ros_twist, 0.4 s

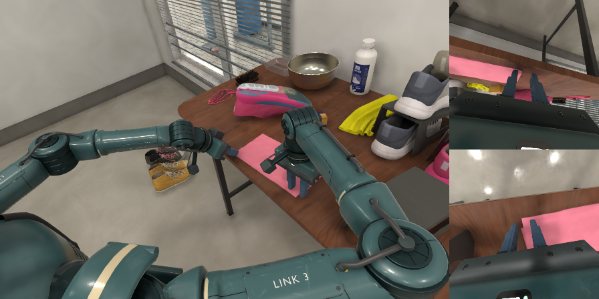R 430 -419 27, 0 1 -100, 62 78 0, 26. L 577 -217 21, 53 -41 -74, 63 78 1, 26. Camera -18 -404 579, 71 25 -66, 19 -97 -16

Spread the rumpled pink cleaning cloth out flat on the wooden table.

right_twist: {linear: {x: -0.003, y: -0.002, z: -0.043}, angular: {x: 0.00, y: 0.00, z: -0.02}}
right_gripper: {position: 0.026}
left_twist: {linear: {x: 0.020, y: -0.031, z: -0.023}, angular: {x: -0.02, y: 0.02, z: 0.00}}
left_gripper: {position: 0.026}
